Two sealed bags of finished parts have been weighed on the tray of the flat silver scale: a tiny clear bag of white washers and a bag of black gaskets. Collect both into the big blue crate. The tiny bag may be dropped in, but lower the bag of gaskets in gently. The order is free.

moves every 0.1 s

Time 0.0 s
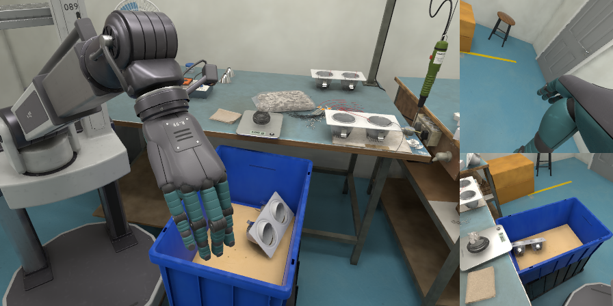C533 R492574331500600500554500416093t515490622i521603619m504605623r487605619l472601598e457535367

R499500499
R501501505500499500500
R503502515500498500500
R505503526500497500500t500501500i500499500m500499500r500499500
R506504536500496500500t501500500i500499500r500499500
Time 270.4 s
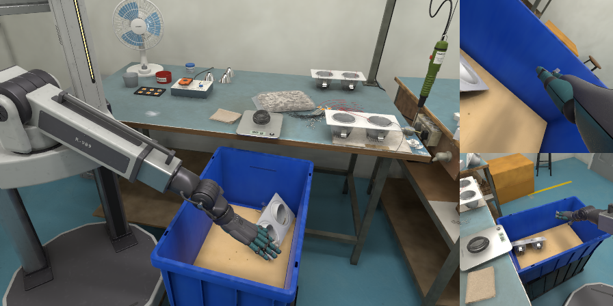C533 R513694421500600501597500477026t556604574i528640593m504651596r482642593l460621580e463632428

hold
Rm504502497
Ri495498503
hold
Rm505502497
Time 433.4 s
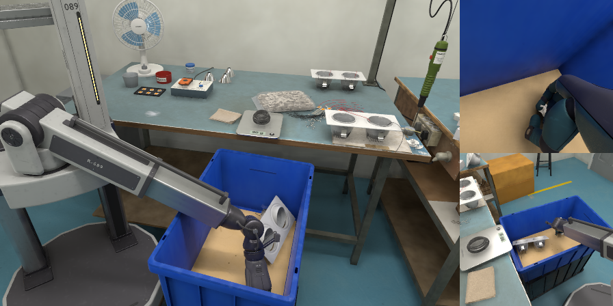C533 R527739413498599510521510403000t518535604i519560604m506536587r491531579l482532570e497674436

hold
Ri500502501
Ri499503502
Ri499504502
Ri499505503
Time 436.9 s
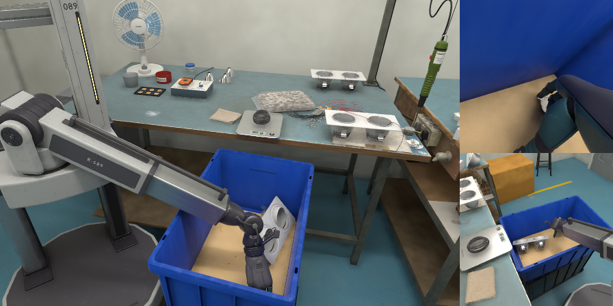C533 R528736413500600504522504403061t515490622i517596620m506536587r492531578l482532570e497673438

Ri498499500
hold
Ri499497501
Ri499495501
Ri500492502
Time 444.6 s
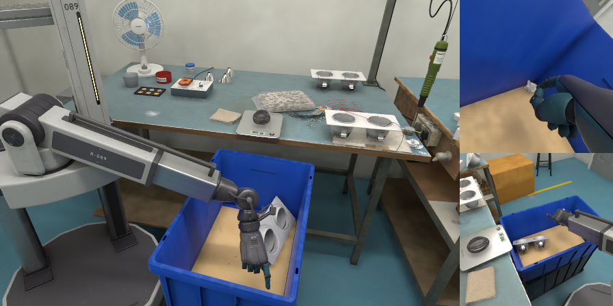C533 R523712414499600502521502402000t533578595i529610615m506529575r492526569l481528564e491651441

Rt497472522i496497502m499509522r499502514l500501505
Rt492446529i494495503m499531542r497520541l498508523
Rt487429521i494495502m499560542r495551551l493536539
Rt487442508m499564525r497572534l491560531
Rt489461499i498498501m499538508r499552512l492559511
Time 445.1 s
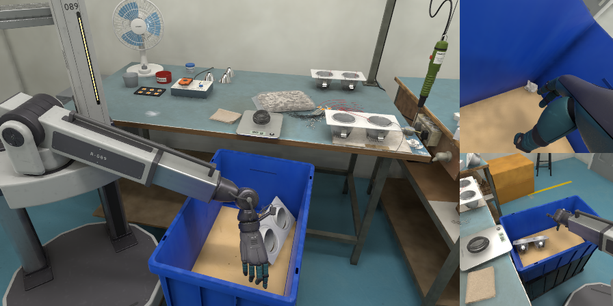C533 R523712414499600502521502402081t520502625i522604618m504592624r487585623l473574606e491651441

Rt494482497m499521500r500531497l498536496
Rm500509499r500513497l501515495
R500499499l501506497
R500490499500499500500l500504498
R500479499500497500500l500503498
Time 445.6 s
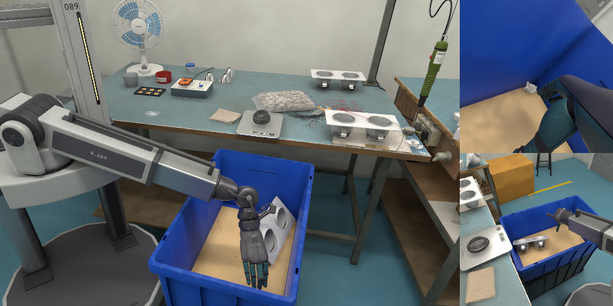C533 R523709414499600502522502403093t515490622i521604619m504605623r487605620l472600599e491650441

R499468500500494500500
R499460500500492500500
R500452499500491500500
R500447499500491499500
R500445501500491499500
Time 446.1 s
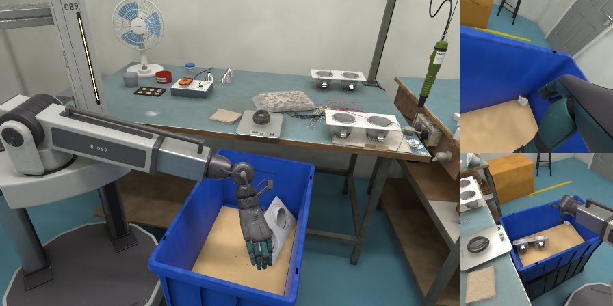C533 R523684415500600502537502407093t515490622i521604619m504605623r488605620l472601599e486630440

R500445503500490500500
R500447506500490500500
R500447510500490500500
R501448515500490500500
R501449520500491500500
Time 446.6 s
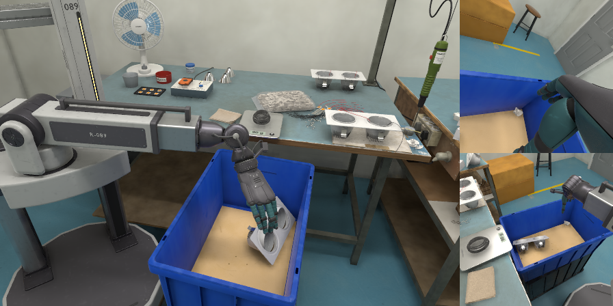C533 R524655421499600501554501416093t515490622i521604619m504605623r488605620l472601599e481606442

R502452525500491500500
R502456530501490500500
R503460536501490500500
R503464540500490500500
R504470544500490500500
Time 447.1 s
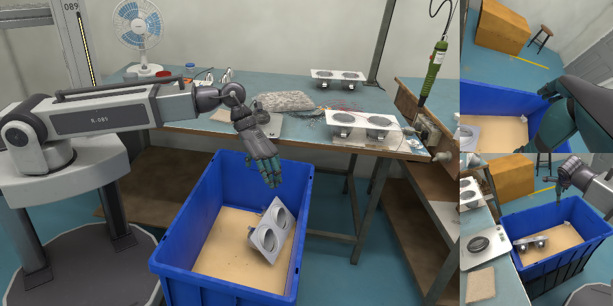C533 R525633440499600500568501427093t515490622i521604619m504605623r488605620l472601599e479587454

R504475548501490500500
R504481550501490500500
R504485552501490500500
R504490553501490500500
R504493553501490500500
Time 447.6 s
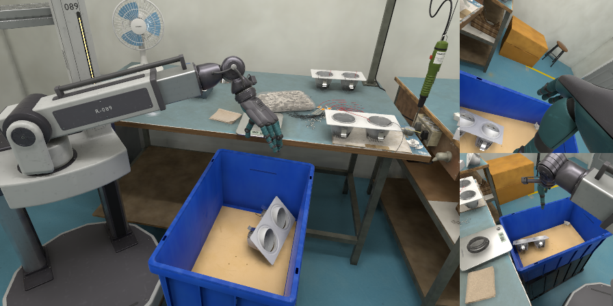C533 R528624468499600500581501441093t515490622i521604619m504605623r488605620l472601599e479579474

R504496553501490500500
R504498554501490500500
R504499554501490500500
R504499554501490500500
R504499554501490499500
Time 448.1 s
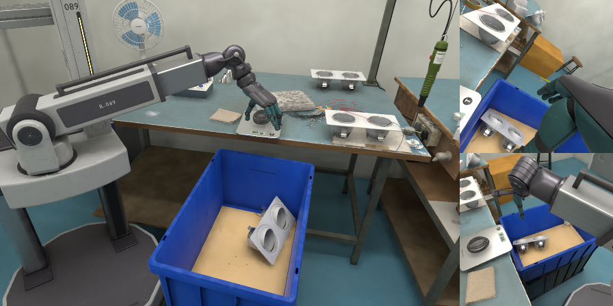C533 R530623499499600500590501457093t515490622i521604619m504605623r488605620l472601599e481577495

R504500554500490499500
R504500554500490500500
R504499554501490500500
R504499553501491500500
R504500553501491500500
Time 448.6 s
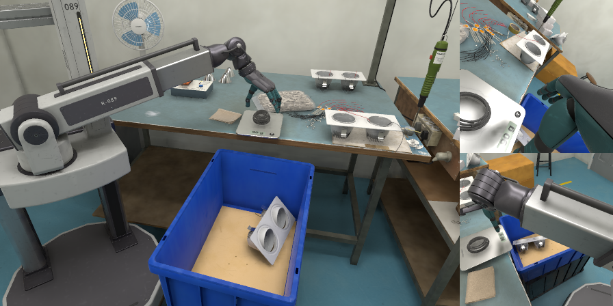C533 R533624528499600499596500474093t515490622i521604619m504605623r488605620l472601599e483577517

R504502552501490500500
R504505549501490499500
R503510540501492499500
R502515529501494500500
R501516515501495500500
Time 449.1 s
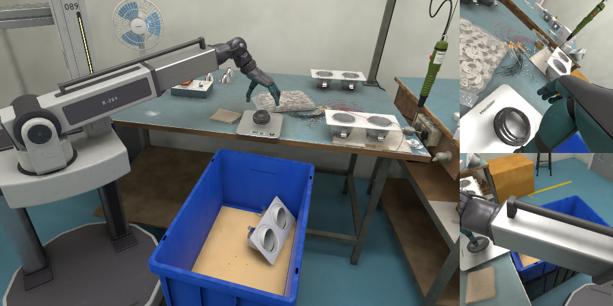C533 R535629551500600500599500489093t515490622i521604619m504605623r488605620l472601599e486581534

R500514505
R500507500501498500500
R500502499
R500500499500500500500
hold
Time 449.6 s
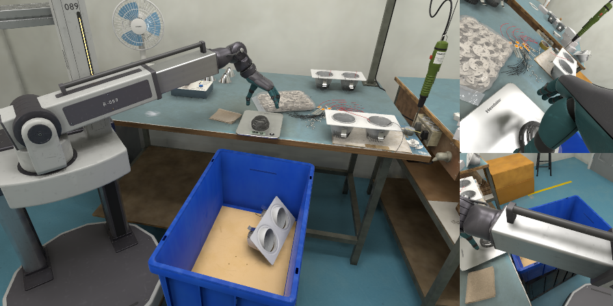C533 R535632552500600500600500491093t515490622i521604619m504605623r488605620l472601599e486584535

hold
hold
R498499490
R496500480
R495501472
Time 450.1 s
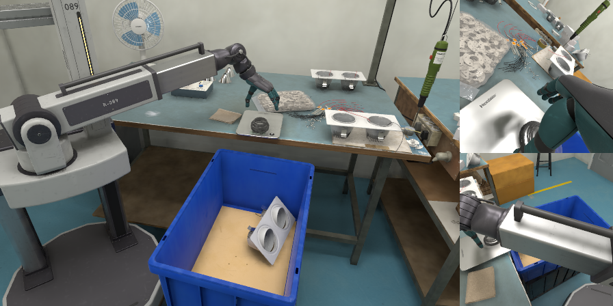C533 R534633546500600500600500491093t515490622i521604619m504605623r488605620l472601599e485584532

R494503468
R495511469
R496520475
R498523485
R499522495
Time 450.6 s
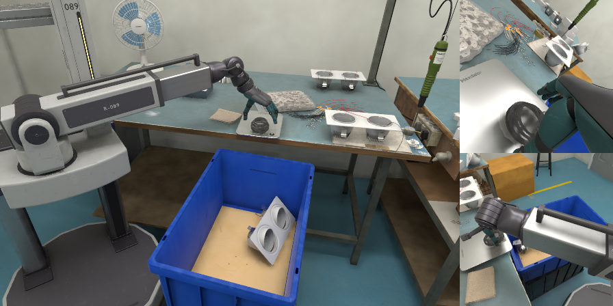C533 R532642535500600500600500491093t515490622i521604619m504605623r488605620l472601599e482591520

R500517499
R500510499
R499504499
R499501499
hold
hold
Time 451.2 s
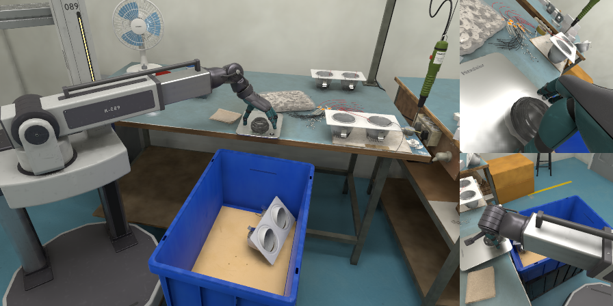C533 R532646535500600500600500491093t515490622i521604619m504605623r488605620l472601599e482596520

Rt500502500i500498501m500498500r500498500l500499501
Rt500505500i500495502m500495500r500495500l500497502
Rt500508500i500493502m500492500r500492500l500494503
Rt500510500i500491502m500490500r500490500l500493504
Rt500511500i500490502m500489500r500490500l500492504
Rt500511500m500489500r500490500l500493503
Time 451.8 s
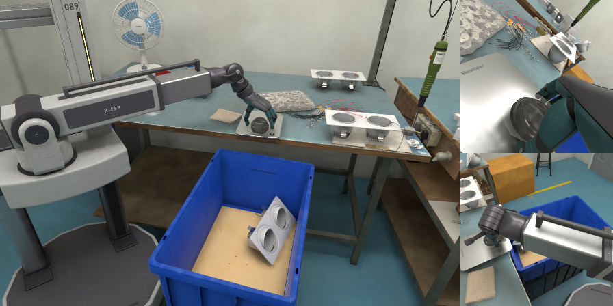C533 R532646535500600500600500491077t515501622i521593622m504593623r488593620l472593603e482596520

Rt500511500i500492501m500489500r500490500l500492503
Rt500510500i500491501m500489500r500490500l501492503
Ri500489501m500488500r500490500l501491502
Rt499508500i500489501m500489500r500489500l500490502
Rt499508500i500490500m500494500r500495499l500497501
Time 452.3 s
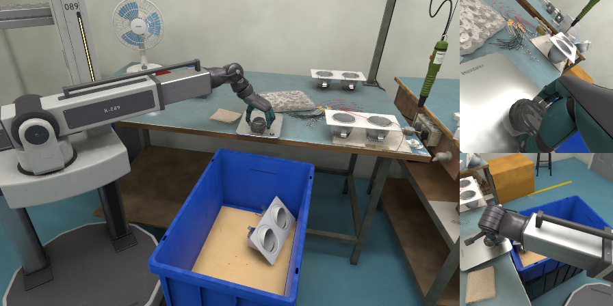C533 R532646535500600500600500491053t516510622i521580623m504578623r488579620l472580607e482596520

Rt499509500m500495500r500495499l500499500
Rt500496499m500497499l500497500
Rt500503499i500492499m500497499r500495500l500494501
Rt501513498i500488499m500495499r500492500l500492501
Rt501524496i499485498m500494498r500492500l500492500
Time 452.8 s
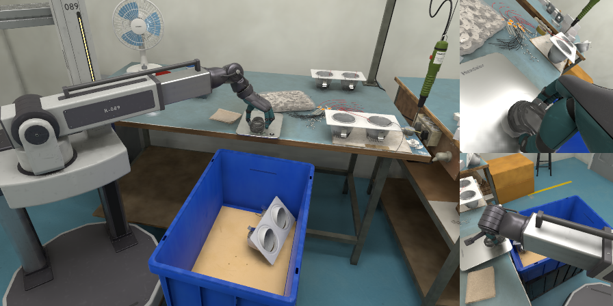C533 R532646535500600500600500491045t515512622i521571623m504573623r488573619l472573608e482596520

R500498499t501523496i499487498m500494499
R500495499t501520496i500488498m500494499r500494500l501495500
R500491499i500489498m500494499r500493500l501495500
R500486499t500508498i500492499m500495500r500492500l500494500
R500481499t499504499i500494499r500493500l500494500
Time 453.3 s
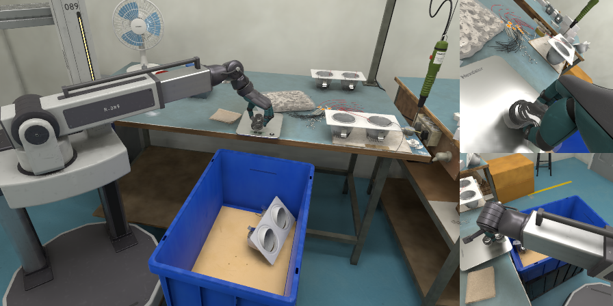C533 R532643535500600500600500491021t517527621i521561622m504565622r487564620l472564608e482593520

R499478498t499502499i500496499r500494499l500495500
R499477498t499503500m500498500r500494499l500495500
R500481499t499503500
R500486499t499503500
R500492499m500499501r501496499l501498500
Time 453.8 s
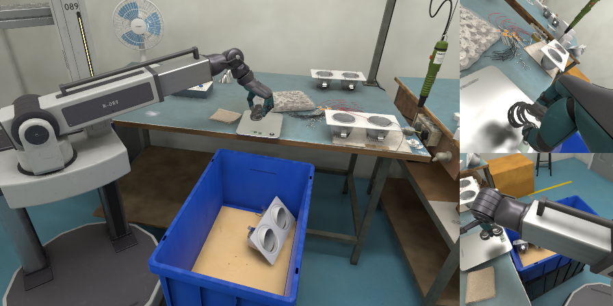C533 R532633535500600500600500491023t516522622i521559622m504563622r487558620l472558608e482585520

hold
Rt499504500
Rm500499500r500496500l500498500
hold
Rm500498500
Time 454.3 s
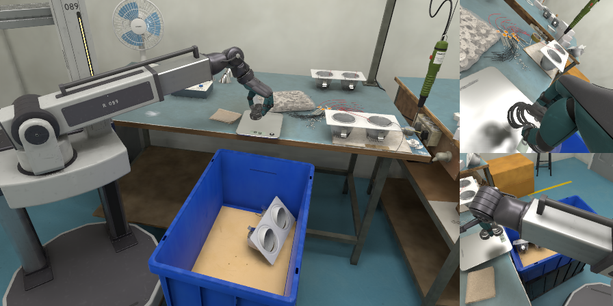C533 R532632535500600500600500491023t516522623i521559622m504562623r487556620l472556607e482584520

Ri500498499r500496499l500499500
R499499497l500499500
R498499489500499500500
R498499478500498500500i500498500
R498498469500497501500
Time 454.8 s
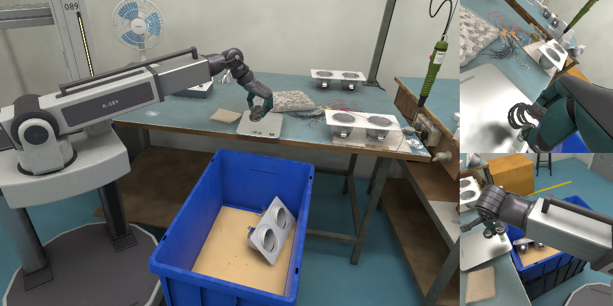C533 R531632530500600500600500492023t516522623i521558622m504560623r487555620l472555607e481584515

R497498464500497502500
R496498458500496502500
R495498452499495502500t499506499i500497499m500499500r501497499l500499500
R495498448499495502500
R495498446499495502500
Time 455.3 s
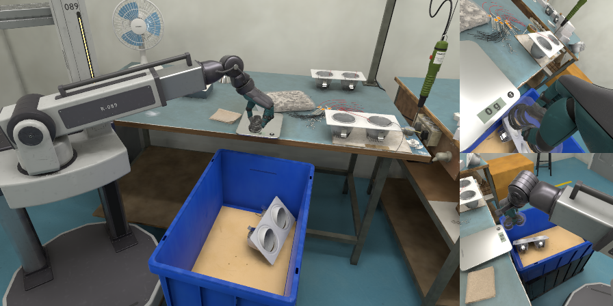C533 R529631507497600499600503501022t516522623i521557622m504560623r487554620l472555607e479583494

R495498445499495503500
R495498445499495503500
R495498446500495502500
R495498445500495502500
R495501445499494503500
